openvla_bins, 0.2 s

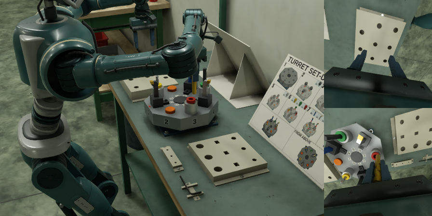R 113 -110 1406, 5 88 47, 32 43 -84, 16. L -78 -283 1770, 4 88 47, -94 19 -27, 61. Base. Camera 798, -4 -88 -47

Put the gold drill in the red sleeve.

122 133 136 128 128 128 17 128 128 128 128 128 128 141 128 128 128
